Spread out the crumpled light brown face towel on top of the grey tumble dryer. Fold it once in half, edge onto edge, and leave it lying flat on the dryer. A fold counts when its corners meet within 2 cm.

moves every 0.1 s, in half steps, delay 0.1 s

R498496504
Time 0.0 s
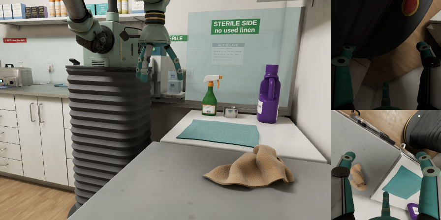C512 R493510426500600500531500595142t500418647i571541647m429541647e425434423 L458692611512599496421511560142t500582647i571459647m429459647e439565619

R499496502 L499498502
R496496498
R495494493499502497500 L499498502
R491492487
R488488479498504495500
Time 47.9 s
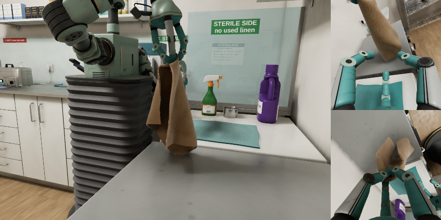C512 R506496408522596483491520598006t500503645i508507648m483508644e432473415 L511527461493534406400500508059t500538647i533481647m467481647e503555566

hold
hold
hold
hold
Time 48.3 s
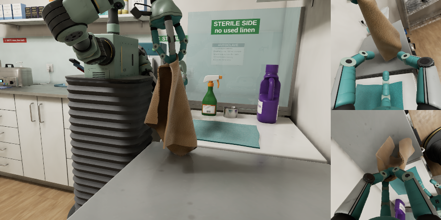C512 R506496408522596483491520598006t500503645i508507648m483508644e432473415 L511527461493534406400500508059t500538647i533481647m467481647e503555566

hold
hold
hold
hold
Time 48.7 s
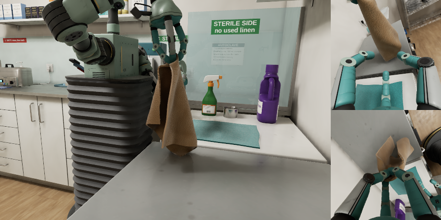C512 R506496408522596483491520598006t500503645i508507648m483508644e432473415 L511527461493534406400500508059t500538647i533481647m467481647e503555566

hold
hold
hold
hold
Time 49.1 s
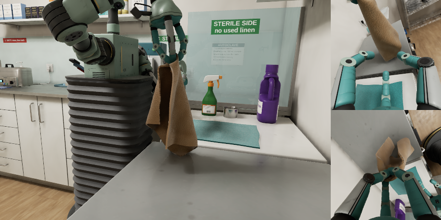C512 R506496408522596483491520598006t500503645i508507648m483508644e432473415 L511527461493534406400500508059t500538647i533481647m467481647e503555566

hold
hold
hold
hold
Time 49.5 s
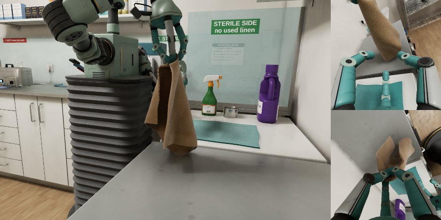C512 R506496408522596483491520598006t500503645i508507648m483508644e432473415 L511527461493534406400500508059t500538647i533481647m467481647e503555566

hold
hold
hold
hold
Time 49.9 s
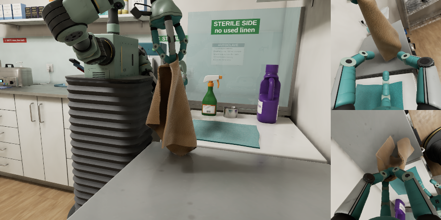C512 R506496408522596483491520598006t500503645i508507648m483508644e432473415 L511527461493534406400500508059t500538647i533481647m467481647e503555566

hold
hold
hold
hold
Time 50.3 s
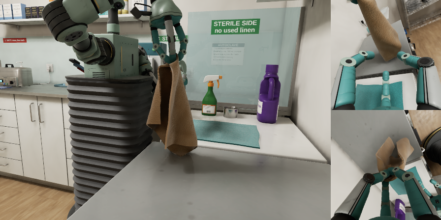C512 R506496408522596483491520598006t500503645i508507648m483508644e432473415 L511527461493534406400500508059t500538647i533481647m467481647e503555566

hold
hold
hold
hold
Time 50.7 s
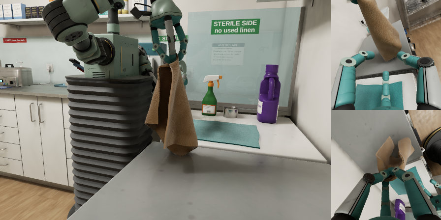C512 R506496408522596483491520598006t500503645i508507648m483508644e432473415 L511527461493534406400500508059t500538647i533481647m467481647e503555566

hold
hold
R497492505496488502500 L501510491498504499500t500499500i499501500m502501500e513494505
R497488505494474506500 L503524479497510501500t500494499i492504498m508504498e524488510
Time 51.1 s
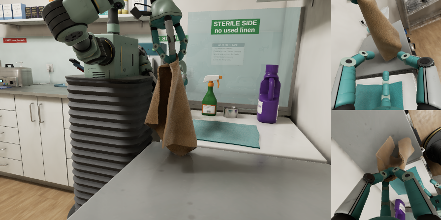C512 R506496408522596483491520598006t500503645i508507648m483508644e432473415 L511527461493534406400500508059t500538647i533481647m467481647e503555566

R496482507490456508500 L508540467497514501500t500497500i498501500m502501500e525486508
R499478506488446509500 L510544464497516501500t500494499i492505498m508505498e514488499
R496476507487438511500 L510542464496516500500t500501501i502499501m498499501
R496474507484436511500 L507534469496514500500
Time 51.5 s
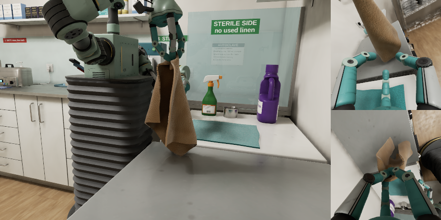C512 R506494409521596483470523592006t500503645i508508648m483508644e432471416 L512533456486533406401500515049t500533646i528484646m473484646e507554568

R495474509486436512500 L502522480
R496474507486436512500 Lt500501500m498499500
R496476507487436511500
R496476507485434510500
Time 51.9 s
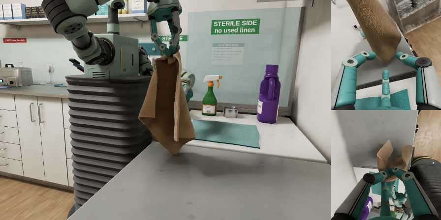C512 R505490409521596483436527572006t500503645i508508648m482507644e431467416 L513538452480531407402500521053t500535647i530483647m470483647e507553566

R495478509485434510500
R496482507484434511500
R496486507486436512500
R498488508486436512500
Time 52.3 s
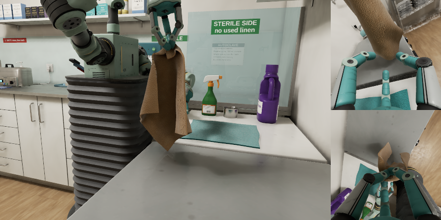C512 R505487410522596483412527540006t500504645i508508648m482506644e431464417 L513538452480531407402500521054t500535647i530483647m470483647e506553566

R498492508486436512500
R497494510486436512500
R496496507484436511500t500517488
R496496507485434510500
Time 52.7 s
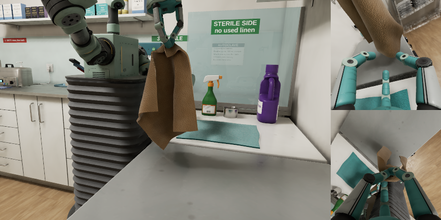C512 R505486411521596483402522502006t500504644i508508648m482505644e430462418 L513538452480531407402500521054t500535647i530483647m470483647e506553566

R496496507487434511500
R496496507487434511500
R495496509486436512500
R495500509486436512500
